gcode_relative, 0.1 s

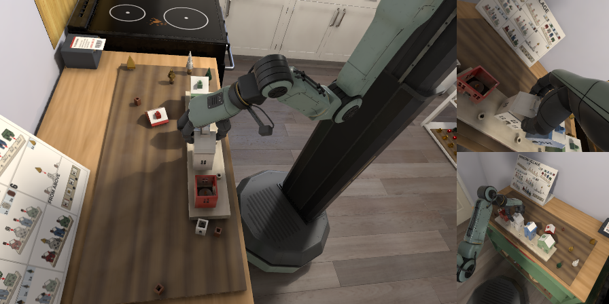R 513 -84 147, -9 -21 -97, 92 -40 0, 53, tips 19 18 149, 31 90 150, 8 90 150, -13 52 67. Base. Camera 765 324 695, -41 -47 -78, -86 49 15

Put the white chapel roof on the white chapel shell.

G91 G1 X0.0 Y-0.1 Z-1.2 A0.0 B0.0 C0.0 S38.4
